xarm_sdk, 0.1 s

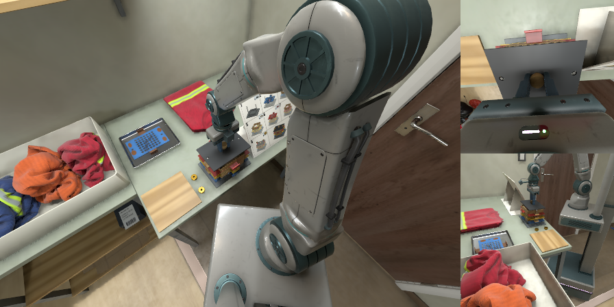R 377 220 148, 0 0 -100, 69 -72 0, 27. Base. Head 6 57. Camera -7 157 702, 54 5 -84, 10 -100 0
arm.set_servo_cartesian([377.2, 220.5, 147.8, -179.9, 0.2, 43.9])
arm.set_gripper_position(207)
base.move(0.0, 0.0, 0.0)
head.move(5.7, 57.3)

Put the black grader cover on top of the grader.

arm.set_servo_cartesian([377.3, 220.6, 144.7, -179.9, 0.1, 43.9])
arm.set_gripper_position(0)
